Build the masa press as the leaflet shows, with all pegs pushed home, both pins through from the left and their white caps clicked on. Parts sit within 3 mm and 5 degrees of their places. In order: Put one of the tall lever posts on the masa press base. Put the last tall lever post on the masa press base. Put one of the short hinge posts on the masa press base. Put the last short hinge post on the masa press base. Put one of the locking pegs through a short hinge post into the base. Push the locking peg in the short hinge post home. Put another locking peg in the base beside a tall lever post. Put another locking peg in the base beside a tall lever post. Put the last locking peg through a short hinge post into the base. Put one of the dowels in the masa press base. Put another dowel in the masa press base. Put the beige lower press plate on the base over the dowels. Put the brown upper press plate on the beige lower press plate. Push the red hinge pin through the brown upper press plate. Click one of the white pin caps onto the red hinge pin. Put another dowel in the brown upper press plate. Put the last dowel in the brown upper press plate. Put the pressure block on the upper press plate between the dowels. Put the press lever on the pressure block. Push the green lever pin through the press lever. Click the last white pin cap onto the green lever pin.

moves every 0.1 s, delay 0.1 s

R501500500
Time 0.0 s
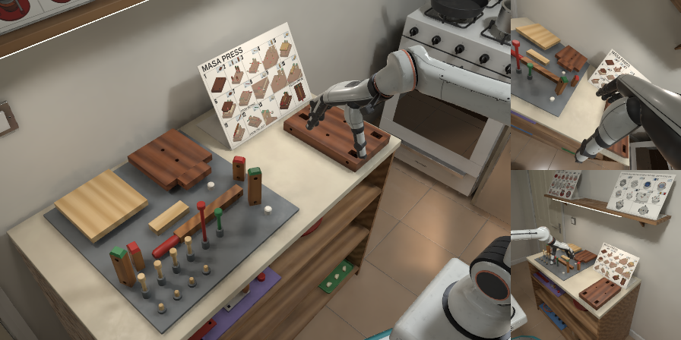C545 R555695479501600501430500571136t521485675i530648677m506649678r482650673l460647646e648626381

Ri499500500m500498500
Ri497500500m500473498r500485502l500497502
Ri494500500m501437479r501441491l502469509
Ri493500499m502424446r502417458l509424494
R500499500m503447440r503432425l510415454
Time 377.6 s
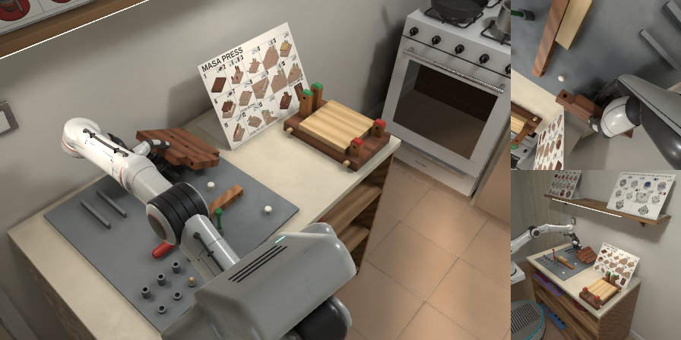C545 R435733511564518575488598487024t523558673i530602678m505603677r482603673l461621655e465675398

R502478493t504523489m501493499
R502474491
R503472488
R505472484
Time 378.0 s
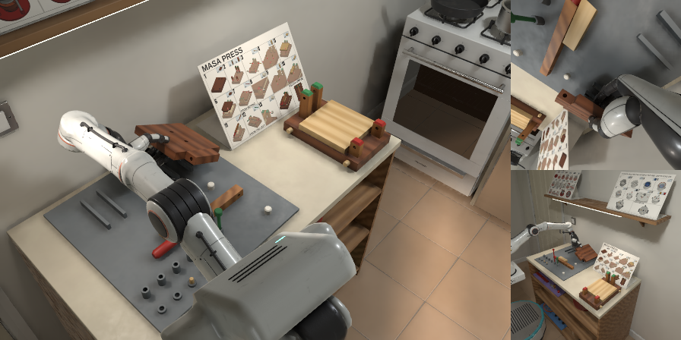C545 R435724507563518575488598487024t523558673i530602678m506604678r482603673l461621655e467668394

R507475479
R508478476
R509480474
R509480473
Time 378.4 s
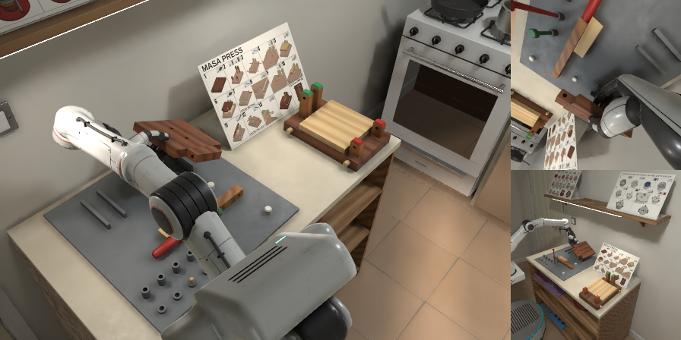C545 R438715498563517576488598487024t523558673i530602678m506604678r482603673l461621655e471656387

R509480471
R509481472t504524488r500499501
R510480473
R510479474
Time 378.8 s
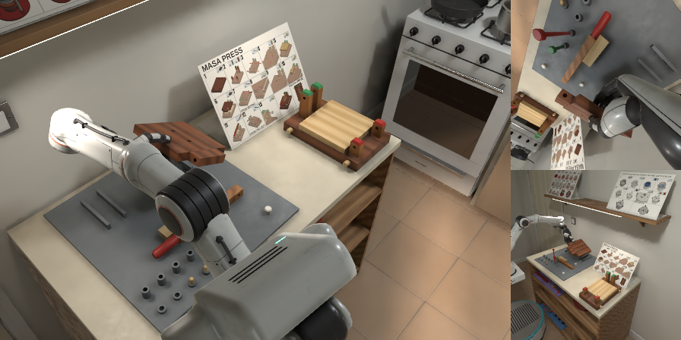C545 R442707486563517576488599487023t523559673i530603678m506604678r482604674l461621655e478646378

R510479474r500497500
R510480473
R510480474
R510479473
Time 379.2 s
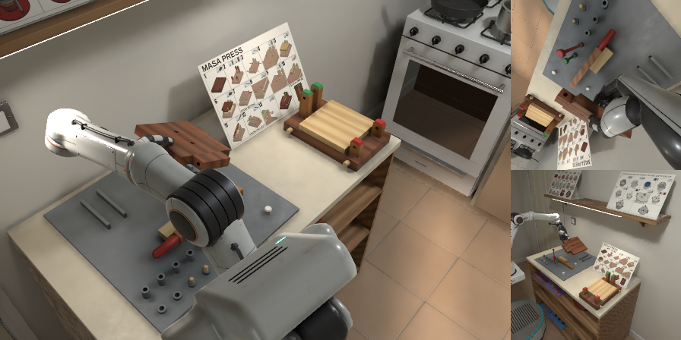C545 R446699475563517576488598487023t524559673i530603678m506604678r482603674l461621655e484638370

R510480475
R509482477
R506486483
R504490488
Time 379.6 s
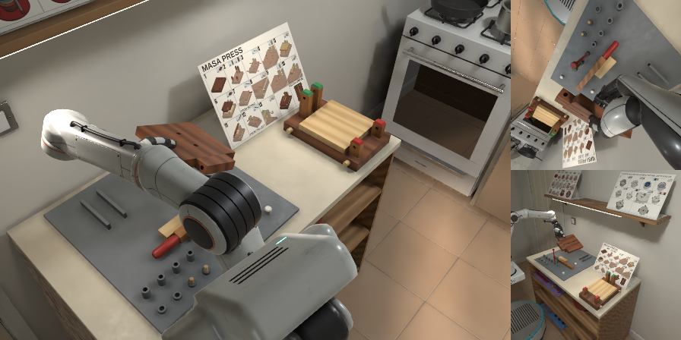C545 R449692465563518576488598487023t524559673i530603678m506604678r482603674l461621655e490633363

R503495494
hold
hold
hold
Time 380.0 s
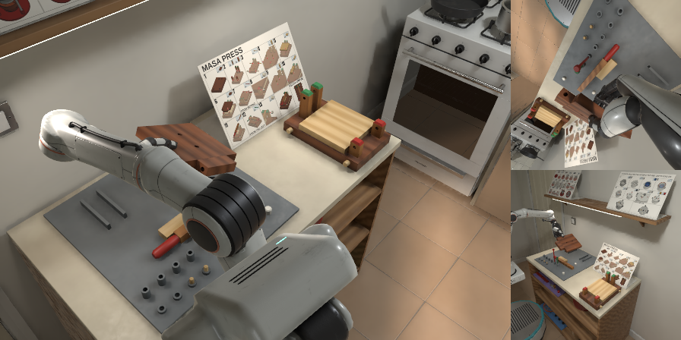C545 R450691464564518575488598487023t524559673i530603678m506604678r482603674l461621655e491633362

B500498500
R501497499 B499492500
B497483500
B496474500
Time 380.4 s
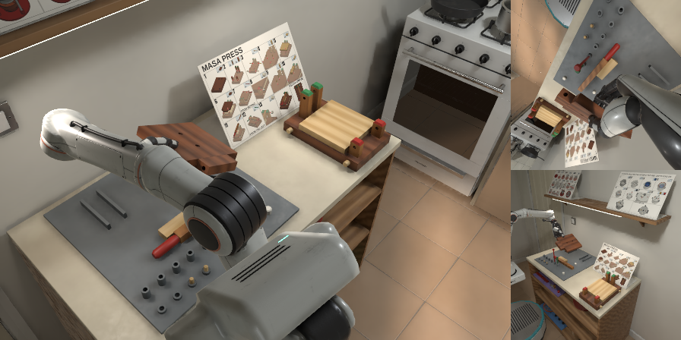C545 R452691465564517575488598487023t524559673i530603678m506604678r482603674l461621655e493633365

B494466499
B493459499
B492451500
B492446500
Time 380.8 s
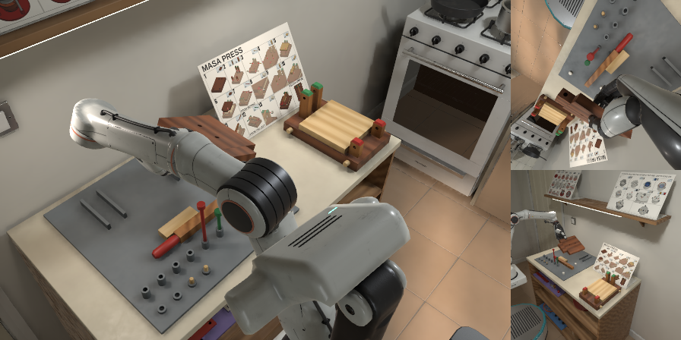C545 R467691476564517575488598487023t524559673i530603678m506604678r482603674l461621655e508633375

B490439499
B489435499
B489432499
B489431499
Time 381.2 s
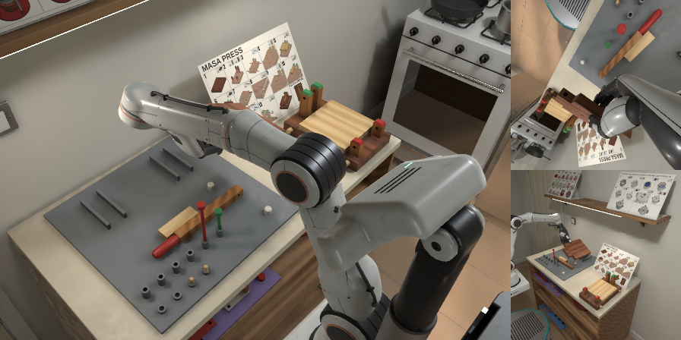C545 R490691492564517575488598487023t524559673i530603678m506604678r482603674l461621655e530633391

B489430499
B489432499
B489434499
B490437499
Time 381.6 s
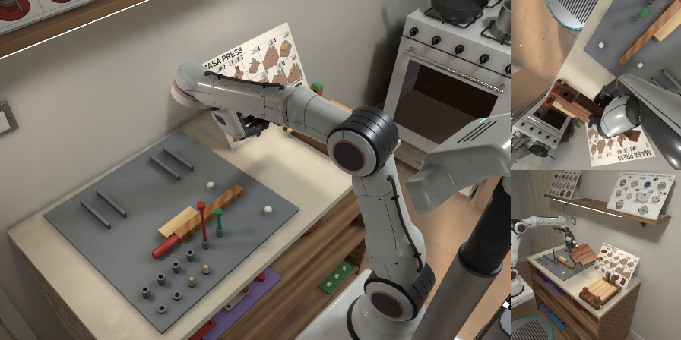C545 R515691510564518574488598487023t524559673i530603678m506604678r482603674l461621655e555633409

B490441499
B491445500
R501498499 B492451500
B494458499
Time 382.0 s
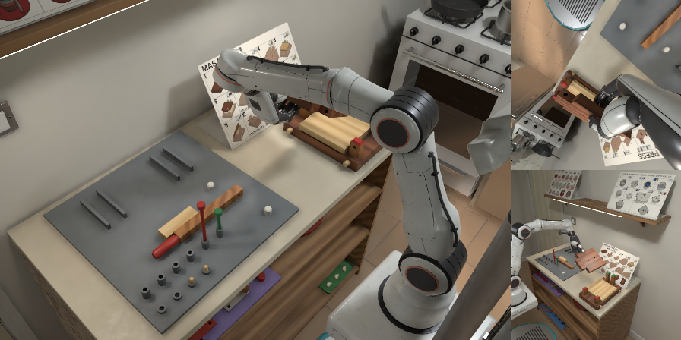C545 R536691524564518574488598487023t524559673i530603678m506604678r482603674l461621655e575633423

B495466499
B496474500
B497482500
B498491500
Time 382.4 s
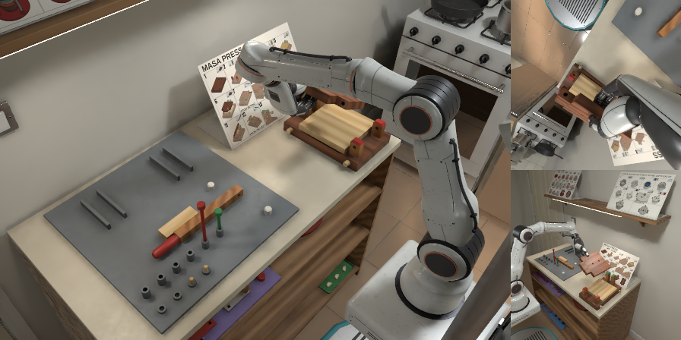C545 R546691532565518574488598487023t524559673i530603678m506604678r482603674l461621655e585633430

hold
hold
hold
hold
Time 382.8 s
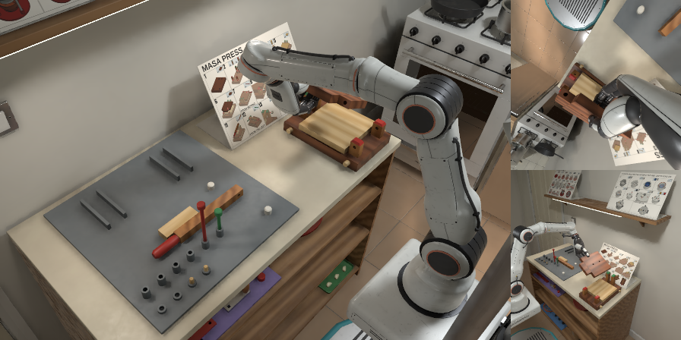C545 R546691531565518574488598487023t524559673i530603678m506604678r482603674l461621655e585633430

R505499501
R509500503t503523489i499484497m499492498r500496499
R514502505502499499500
R519502507
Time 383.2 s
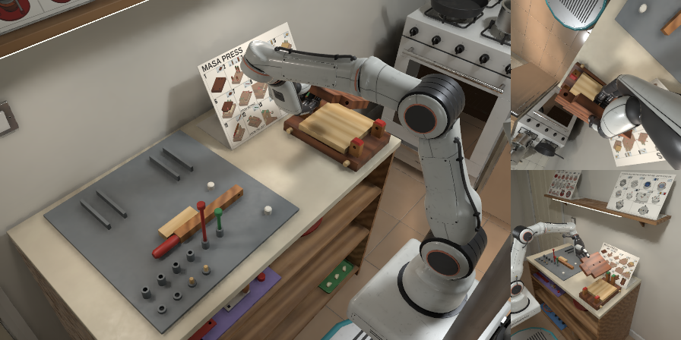C545 R549692533564517575488599487023t524559673i530603678m505604678r482602673l461621655e587632430

R522503507502498499500
R523503508
R523503508501499500500
R522504508501499500500
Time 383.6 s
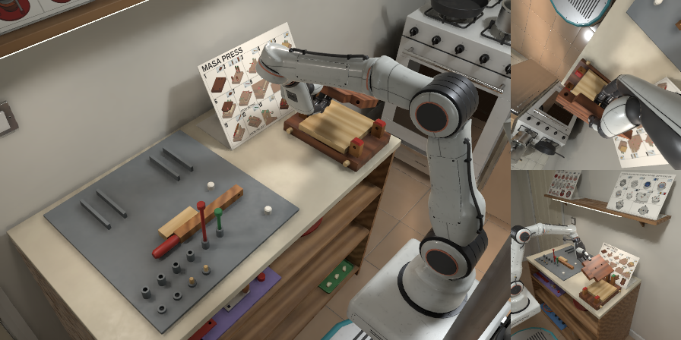C545 R558694537563517576489599488023t524559673i530603678m505604678r482602673l461621655e592630428

R520507508
R517511509502499499500
R513515509
R511518508
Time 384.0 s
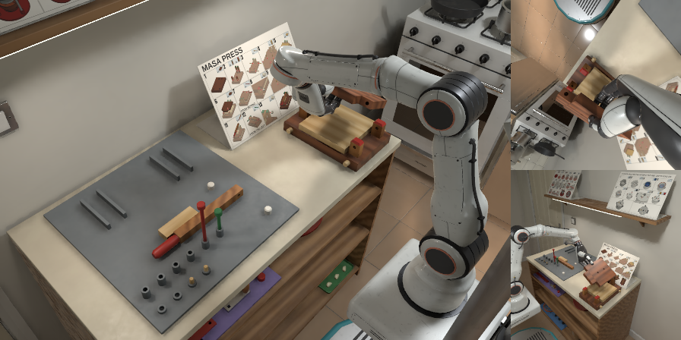C545 R565700541562516577489599488023t524559673i530603678m505604678r482602673l461621655e594630428

R508520506502500499500
R506521505
R502520503
R501518501
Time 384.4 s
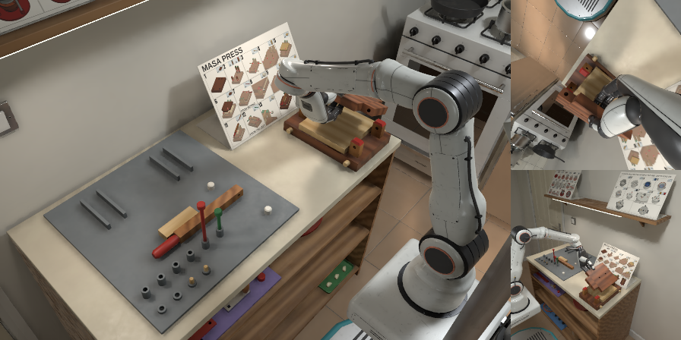C545 R568709544562516577489599489023t524559673i530604678m505604678r482602673l461621655e593631431

R500513500502500500500
R500509500
R500503500t502522489i500483497r501498500
R501499500502499499500
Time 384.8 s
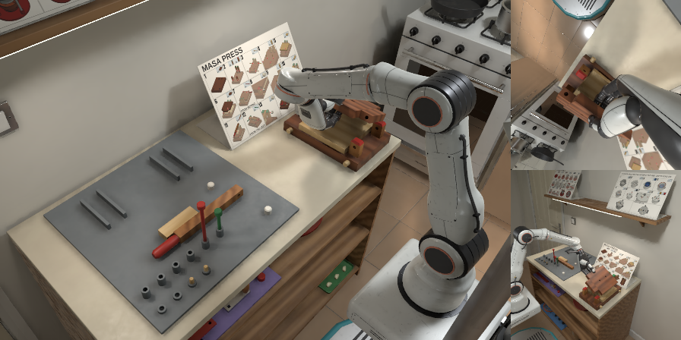C545 R567714544562515577489599489023t524559673i530604678m505604678r482602673l461621655e591632433

hold
hold
R500500499
R500503499
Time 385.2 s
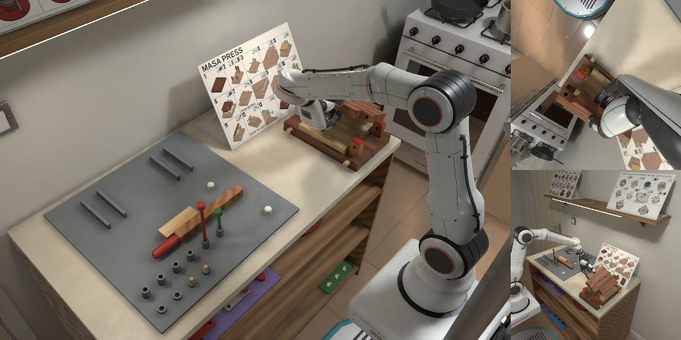C545 R567715544562515577489599490023t524559673i530603678m505604678r482602674l461621655e591632433

R500507499
R501508499
R501510499
R501511499
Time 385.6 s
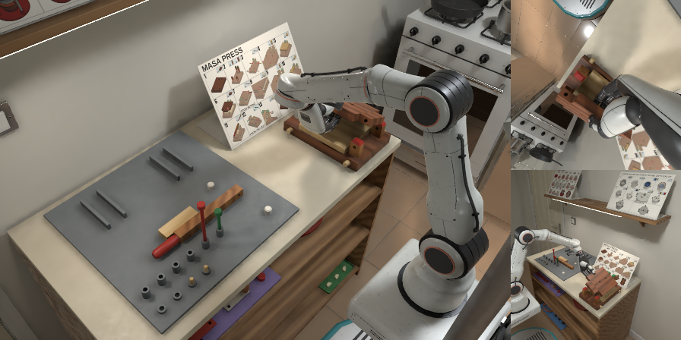C545 R567719544562515577489599490023t524559673i530603678m505604678r482603674l461621655e590633434

R501511499
R501510500
R500507500501500499500
R500504499
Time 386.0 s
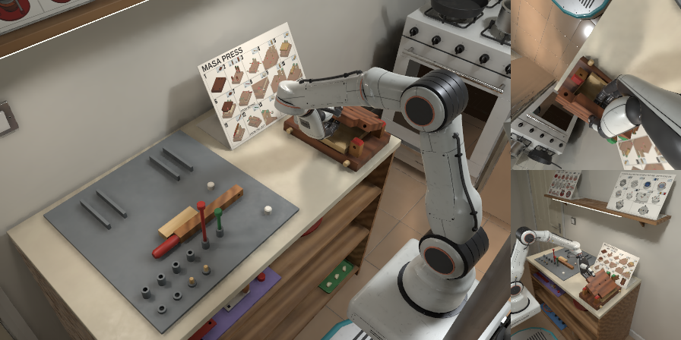C545 R567724545562515577490599489023t524559673i530603678m505604678r483603674l461621655e589634436

R500501499
hold
hold
hold
R500498499501500501500t501518492i499486498m501493499
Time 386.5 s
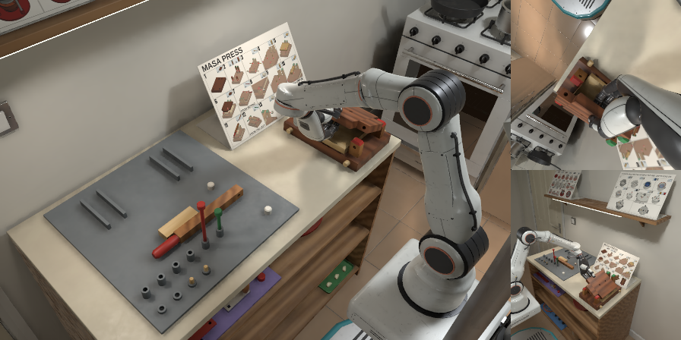C545 R567725545562515577490599489023t523559673i530603678m505604678r483603674l461621655e588634436

R500499498500500503500t501515493i499487498m501494499r500498500
R501499498498500504500t501513495m500495499
R501500499496499504500t501511495i500488498m500495499
R500501499495499504500t501510496i500489498r500496499
